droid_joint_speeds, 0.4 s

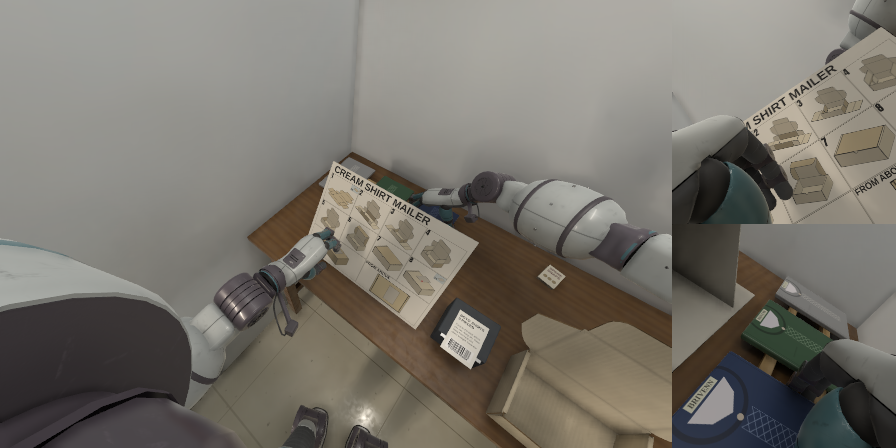R joints 72 36 -90 76 96 -38 -38, 721 -91 33, 0 -1 -100, 38 92 -1, 119, tips 22 -21 148, 30 130 153, 6 129 155. L joints -24 28 -8 138 5 -29 14, 418 160 147, 54 -18 -82, -78 26 -57, 37, tips 21 -29 153, 30 -87 154, 6 -87 155. Torso joints 565. Base. Camera 102 24 756, 56 20 -80, 33 -94 0

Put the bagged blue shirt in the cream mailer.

[0.09, 0.07, 0.03, 0.16, -0.06, -0.09, 0.15, 0.03, -0.003, -0.003, -0.001, 0.001, -0.003, 0.000, 0.000, 0.000, 0.000, 0.00, 0.00, 0.00, 0.00, 0.00, 0.00, 0.00, 0.69, 0.000, 0.000, 0.000, 0.000, 0.000, 0.000, 0.000, 0.000, 0.000, 0.000, 0.000, 0.000, 0.000]
